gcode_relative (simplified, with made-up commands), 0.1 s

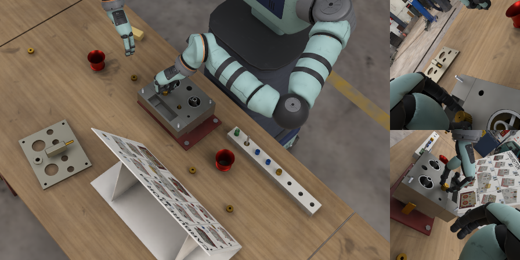R 476 -173 966, -1 1 -100, 36 93 0, 54, tips 13 6 105, 18 73 105, 3 72 105. L 478 3 915, 0 0 -100, -92 40 0, 4, tips 13 -28 104, 14 -51 106, 6 -38 58. Base. Camera 1048 630 2143, -38 -33 -86, -73 68 6

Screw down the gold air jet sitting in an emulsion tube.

T1 G91 G1 X0.0 Y0.0 Z0.0 A0.0 B0.0 C0.0 S54.4
T2 G91 G1 X0.0 Y0.0 Z0.0 A0.0 B0.0 C0.0 S0.0
T2 M100 (thumb) -0.2 7.9 1.1
T2 M100 (index) -1.0 -8.0 1.0
